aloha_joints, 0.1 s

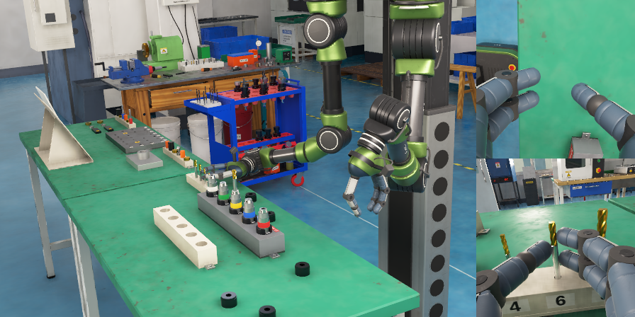R joints 57 -9 86 89 -92 -14, 472 -422 64, 100 -9 0, -9 -100 0, 5, tips 0 -12 146, 12 9 147, -12 10 147. L joints 39 9 130 25 -104 155, 422 440 203, 0 0 -100, 100 0 0, 28, tips 0 23 146, 12 -22 147, -12 -22 147. Torso joints 666. Base. Camera 1300 1588 781, -41 -86 -29, -89 45 -6
[0.682, 0.152, 2.276, 0.435, -1.824, 2.700, 0.22, 0.000, 0.023, 0.146, 0.012, -0.022, 0.147, -0.012, -0.022, 0.147, 1.000, -0.164, 1.497, 1.561, -1.607, -0.237, 0.04, 0.000, -0.012, 0.146, 0.012, 0.009, 0.147, -0.012, 0.010, 0.147, 0.666, 0.000, 0.000, 0.000]

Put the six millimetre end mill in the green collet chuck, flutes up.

[0.682, 0.153, 2.276, 0.434, -1.824, 2.700, 0.23, 0.000, 0.024, 0.146, 0.012, -0.022, 0.147, -0.012, -0.023, 0.147, 0.999, -0.163, 1.496, 1.561, -1.607, -0.238, 0.00, 0.000, -0.008, 0.146, 0.012, 0.005, 0.147, -0.012, 0.005, 0.147, 0.666, 0.000, 0.000, 0.000]
